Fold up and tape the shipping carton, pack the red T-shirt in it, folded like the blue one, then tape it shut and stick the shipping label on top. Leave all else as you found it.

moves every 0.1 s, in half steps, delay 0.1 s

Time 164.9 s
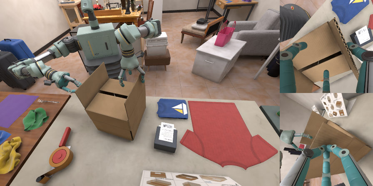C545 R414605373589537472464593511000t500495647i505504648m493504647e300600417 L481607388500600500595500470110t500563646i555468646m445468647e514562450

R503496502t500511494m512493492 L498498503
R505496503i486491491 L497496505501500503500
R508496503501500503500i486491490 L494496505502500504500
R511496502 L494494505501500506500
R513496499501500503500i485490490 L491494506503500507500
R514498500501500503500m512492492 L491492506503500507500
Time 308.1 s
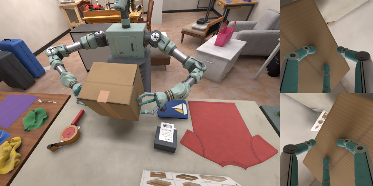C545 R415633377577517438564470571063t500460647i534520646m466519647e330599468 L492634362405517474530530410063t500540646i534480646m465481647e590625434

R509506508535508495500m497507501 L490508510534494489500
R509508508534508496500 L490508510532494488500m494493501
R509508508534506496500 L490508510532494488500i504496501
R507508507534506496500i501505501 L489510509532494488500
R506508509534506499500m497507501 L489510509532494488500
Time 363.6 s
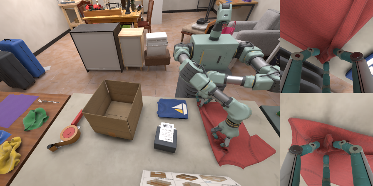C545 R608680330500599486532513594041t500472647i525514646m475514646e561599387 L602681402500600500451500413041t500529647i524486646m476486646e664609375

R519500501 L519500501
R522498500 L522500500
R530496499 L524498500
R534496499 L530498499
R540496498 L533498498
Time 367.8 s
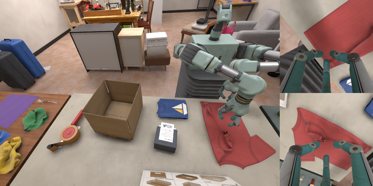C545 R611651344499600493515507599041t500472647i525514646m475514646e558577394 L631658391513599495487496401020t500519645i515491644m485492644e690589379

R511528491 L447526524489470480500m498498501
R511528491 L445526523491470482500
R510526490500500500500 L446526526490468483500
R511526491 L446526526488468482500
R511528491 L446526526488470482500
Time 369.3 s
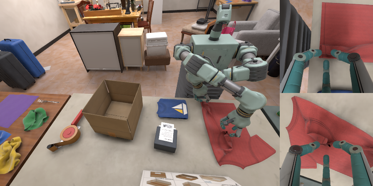C545 R616666338500600494515506599041t500472647i525514646m475514646e566589389 L604672403550587495537473411028t500522647i519489646m481489646e637598385

hold
R502498501502484501500 L502498501
R502498501502470501500
R503500499502458501500 L502500501
R504500501502454501500
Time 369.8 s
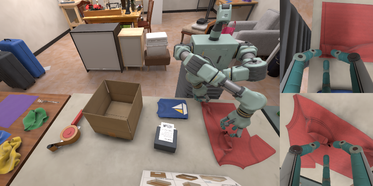C545 R617666338500600495505505600041t500472647i525514646m475514646e566590389 L604673403550587494537473411028t500522647i519489646m481489646e636598385

R503502499501454503500
R503502499501454503500 L502500501
R503504499501454503500
R503504499501454503500 L502502501
R503506502501454503500 L502502501
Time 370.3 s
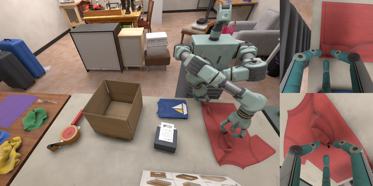C545 R617667338500600496474504596041t500472647i525514646m475514646e567591389 L604673403550587494537473411028t500522647i519489646m481489646e636598385

R502508501501454503500 L502504501
R502508501502454501500 L503504502
R502508501502454501500 L503504502
R502508501500454500500 L503504502
R502510501499454502500 L503504502
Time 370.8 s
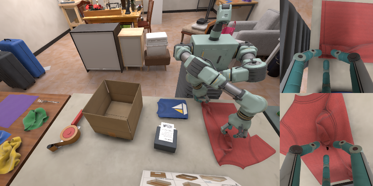C545 R617670338500600497440502580041t500472647i525514646m475514646e568593388 L604674403550587494537473411028t500522647i519489646m481489646e637599385

R501512503499462502500 L503506502
R501514503501470503500 L506510502
R501516503501474503500 L509512501
R501518503502478501500 L509514501
R501518503500482500500 L509514501
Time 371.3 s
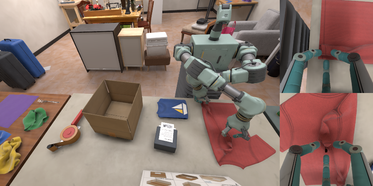C545 R617673338499600497421501562041t500472647i525514646m475514646e568595388 L605677403550587495537473411028t500522647i519489646m481489646e637601384

R501518503500486500500 L507512500
R501516503 L507508500
R501516503 L506506502
R501514503 L506504502
R501512503 L507502500
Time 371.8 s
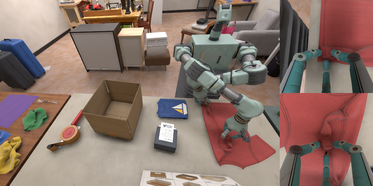C545 R617677338500600497417501556041t500472647i525514646m475514646e568598387 L606679403550587494537473411028t500522647i519489646m481489646e638603383

R501510503 L509498501
R501508503 L512498501
R501506503 L513496502
R501504503 L513496502
L509496501
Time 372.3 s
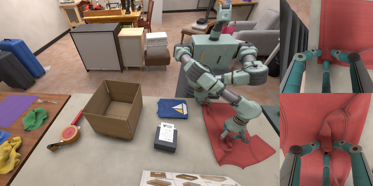C545 R617680338500600497417501556041t500472647i525514646m475514646e568599387 L608680402550587494537473411028t500522647i519489646m481489646e640603382

hold
hold
hold
Rt500504500i497498500m504498500 L503500502t500496500i497502500m503502500
Rt500505500i496498500 Lt500495500
Rt500505500m504498500 L503502502t500495500i497502500m504502500
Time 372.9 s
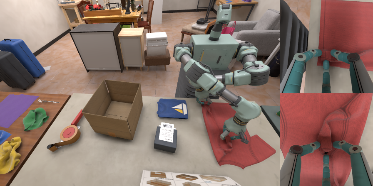C545 R617680339500600497417501556035t500475647i523513646m477513647e568600387 L609680402550587494537473411024t500519647i517490646m483490646e640603382

Rt500505500i496498500m504498500 L503502502t500495500i496502500m504502500
Rt500505500i496498500m504498500 L503502502t500495500i496502500m504502500
Rt500505500i496498500m504498500 L503502502t500495500i496502500m504503500
Rt500505500i496498500m504498500 Lt500495500i496502500m504503500
Rt500505500i496498500m504498500 L502500501t500495500i496503500m504503500
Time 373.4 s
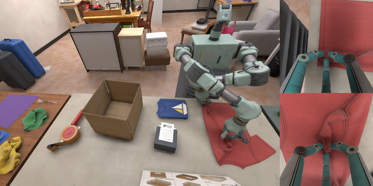C545 R617680338500600497417501556024t500482647i518511646m482510647e568600387 L610680402550587494537473411012t500513647i513492646m487493647e640603382

Rt500505500i496498500m504498500 Lt500495500i496503500m504503500
Rt500505500i496498500m504497500 Lt500495500i496503500m505502500
Rt500505500i496498500m505497500 Lt500494500i496503500m505503500
Rt500505500i496497500m505497500 Lt500493499i496503500m506503499
Rt500505500i496497500m505497500 Lt500492499i495503500m503502499
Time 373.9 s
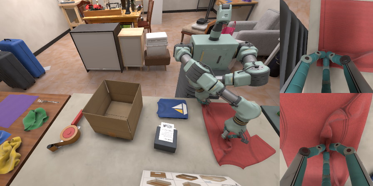C545 R617680338500600497417501556010t500489647i513508647m488507647e568600387 L610681402550587494537473411003t500508649i508495647m490494648e641604382

Rt500505500i495497500m505497500 Lt500496498i495503500
Rt500506499i495497499m506497499 Li494503499
Rt500507499i494496499m507496499 Lt500493497i496502498m506505497
Rt500503499i494496499m508496499 Lt500481491i483510488m519512488
R501496503t500505498i496497498m505497497 Lt500472483i472516476m530519476
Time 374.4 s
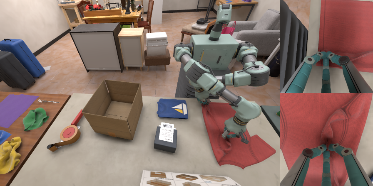C545 R617680338500600497417501556004t500492649i510507649m491505650e568600387 L610681402550587494537473411000t500506649i504497647m491492649e641604382

R501492503t500517491i482489488m520488487 L501494503t500467477i468520468m536523467
R499488504t500527483i470482476m531482474 L499490502
R495478504t500532477i465478468m537478465 L496482502t500468476
R492470504t500531478m536478466 L493476503i470520470
R488460504 L491470503m530523470
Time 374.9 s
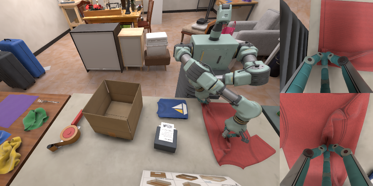C545 R616678339500600497417501556002t500493648i509507648m493505649e568598387 L609679402550587495537473411000t500505649i503497646m497493647e640603382

R485454504 L486468503
R481454504 L483468503501500503500t500468477
R475458505 L483472503501500506500
R471462504 L485474504502500508500
R466464504 L483476503502500508500
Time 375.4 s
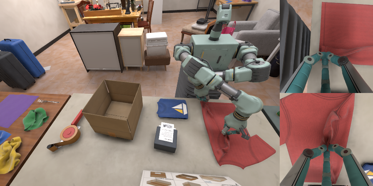C545 R612669339500600497417501556002t500493648i509507648m493505648e563591389 L605673403547588495537475411000t500505649i505498647m496494647e639598383

R462466503 L483478503502500508500t500499498i499500500m498503500
R457468502 L482480505502500508500
R453470502 L482482505502500508500t500495496i496502498m502505498
R450472502 L482484505502500508500t500479486i477513482m523515482
R446474502 L482488505502500508500t500474482i471517475m530518475
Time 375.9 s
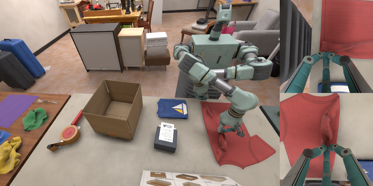C545 R602662339500600497417501556002t500493648i509507648m493505648e555587391 L601669403542591496539478410000t500507648i505497647m493496647e640596384

R444480503 L483488508500500507500t500471479i467519469m533520469
R449484504 L484492506500498507500
R457488502 L487494505m532519470
R469492503 L491496503501500506500
R481496504 L495496504
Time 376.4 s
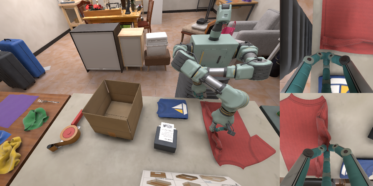C545 R592659339500600497417502556002t500493648i509507648m493505648e548585393 L597668404538593497540480411000t500506647i504497646m494497647e639596384

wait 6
R503496502 L503498502
hold
hold
hold
hold
R502498501
hold
hold
hold
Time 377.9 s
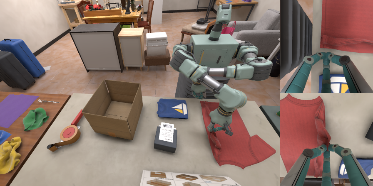C545 R591659339500600497417501556002t500493648i509507648m493505648e547585393 L597668404537593497540481410000t500506647i504497646m494497647e639596384

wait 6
L510504500499500497500t500475482i471518473m529517473
L518510498499500494500t500492492i488508488m513508488
L524516497498500492500t500512498i511494498m490494498
L524516497498500492500t500523500i521488501m480488501
L522516496498500492500m481488502
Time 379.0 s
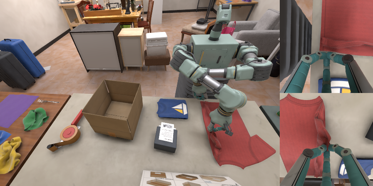C545 R591659339500600497417501556002t500493648i509507648m493505648e547585393 L600670403540592496539479410004t500511645i508496644m491496644e640597384

L521514497498500492500
L521514497498500492500
L518514498498500492500m498499500
L516514498498500492500
L516514498498500492500
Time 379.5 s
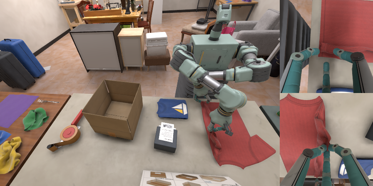C545 R591659339500600497417501556002t500493648i509507648m493505648e547585393 L604673402546589496538476411043t500529647i525485647m474485647e639599383

L514514500497500493500
L514514500499500494500
L513514502
L512514501
L512512501
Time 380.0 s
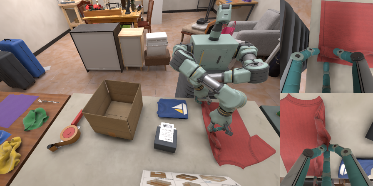C545 R591659339500600497417501556002t500493648i509507648m493505648e547585393 L607677402550587495537474411043t500529647i525485647m474485647e639600383

L512510501
L512506501
L513502502
L514498500
L516496501
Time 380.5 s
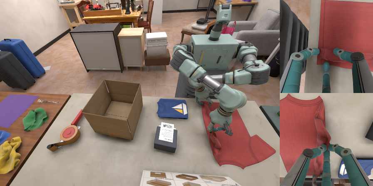C545 R591659339500600497417501556002t500493648i509507648m493505648e547585393 L609679402550587495537474411043t500529647i525485647m474485647e641602382

L516496501
L516496501499500502500
L516494501499500504500
L516492501500500507500
L516490501502500508500
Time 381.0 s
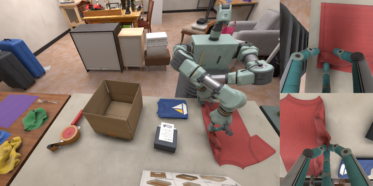C545 R591659339500600497417501556002t500493648i509507648m493505648e547585393 L612678402548587495537474411043t500529647i525485647m474485647e643601381

L514490500502500508500
L514492500502500508500
L514492500500500510500
L513494502500500510500
L512496501501498513500
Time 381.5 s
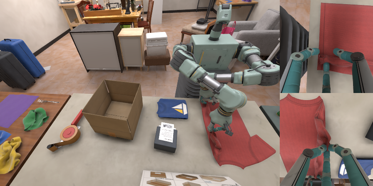C545 R591659339500600497417501556002t500493648i509507648m493505648e547585393 L615677402542591495539478411043t500529647i525485647m474485647e651601379

L512496501503500514500e541516487
L512498501502500516500
L512498501502500516500
L511498502502500516500
L509498501503500514500
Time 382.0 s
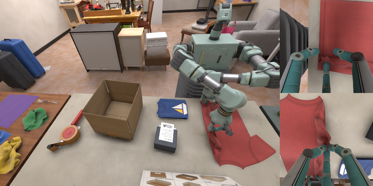C545 R591659339500600497417501556002t500493648i509507648m493505648e547584393 L617677401532595497541483411043t500529647i525485647m474485647e660604376

L508498503503500514500
L509498501501500513500
L507498500500500514500
L507500500502500516500
L506500502502500516500
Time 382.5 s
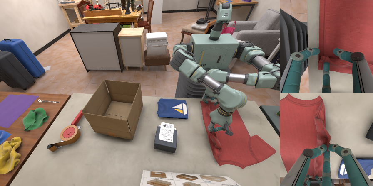C545 R591659339500600497417501556002t500493648i509507648m493505648e547584393 L618677401521598498543488410043t500529647i525485647m474485647e667606375

L506502502503500514500
L506502502503500514500
L506504502502500516500
L503504502500500514500
L503502502500500510500
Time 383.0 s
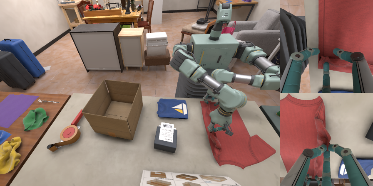C545 R591659339500600497417501556002t500493648i509507648m493505648e547584393 L619678401511599499544494410043t500529647i525485647m474485647e675609374

hold
hold
hold
hold
L495500504t500495500i496503500m504502500
L491502506i495503500
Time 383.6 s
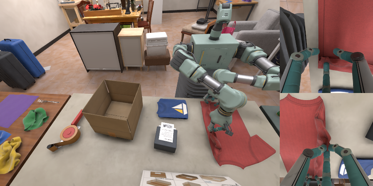C545 R591659339500600497417501556002t500493648i509507648m493505648e547584393 L619678401508600499544496410043t500529647i525485647m474485647e677610374

L487502505t500494500i495503500m504502500
L487502505t500494500i495503500m504503500
L487502505t500495500i495503500m504503500
L488504507t500494500i495503500m504503500
L491502506t500494500i494503500m505502500
